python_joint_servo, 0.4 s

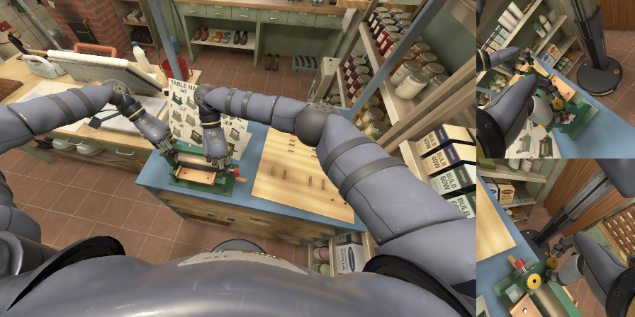R joints 75 -9 -93 56 107 -105 -128, 427 77 224, 0 1 -100, -96 -28 0, 35, tips 15 22 125, 24 72 126, 6 72 125, -10 41 64, -22 39 59. L joints 78 60 -97 84 124 -78 -103, 461 305 225, 0 0 -100, 48 88 0, 35, tips 15 -22 125, 24 -72 125, 6 -71 125, -10 -40 64, -22 -40 58. Torso joints 911. Base. Camera 119 3 748, 52 3 -85, 6 -100 0
right.servo_j([1.316, -0.160, -1.624, 0.977, 1.867, -1.830, -2.236])
right.gripper.move(0.035)
right.move_thumb(0.015, 0.022, 0.125)
right.move_index(0.024, 0.072, 0.126)
right.move_middle(0.006, 0.072, 0.125)
right.move_ring(-0.010, 0.041, 0.064)
right.move_little(-0.022, 0.039, 0.059)
left.servo_j([1.367, 1.043, -1.685, 1.471, 2.158, -1.369, -1.796])
left.gripper.move(0.035)
left.move_thumb(0.015, -0.022, 0.125)
left.move_index(0.024, -0.072, 0.125)
left.move_middle(0.006, -0.071, 0.125)
left.move_ring(-0.010, -0.040, 0.064)
left.move_little(-0.022, -0.040, 0.058)
torso.move(0.911)
base.move(0.000, 0.000, 0.000)

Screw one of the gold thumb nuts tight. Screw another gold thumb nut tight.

right.servo_j([1.316, -0.164, -1.627, 0.969, 1.865, -1.836, -2.239])
right.gripper.move(0.024)
right.move_thumb(0.015, 0.028, 0.125)
right.move_index(0.024, 0.066, 0.126)
right.move_middle(0.006, 0.067, 0.125)
right.move_ring(-0.010, 0.041, 0.065)
right.move_little(-0.021, 0.039, 0.059)
left.servo_j([1.367, 1.041, -1.685, 1.470, 2.158, -1.369, -1.796])
left.gripper.move(0.024)
left.move_thumb(0.015, -0.028, 0.125)
left.move_index(0.024, -0.067, 0.125)
left.move_middle(0.006, -0.066, 0.125)
left.move_ring(-0.010, -0.040, 0.066)
left.move_little(-0.021, -0.039, 0.060)
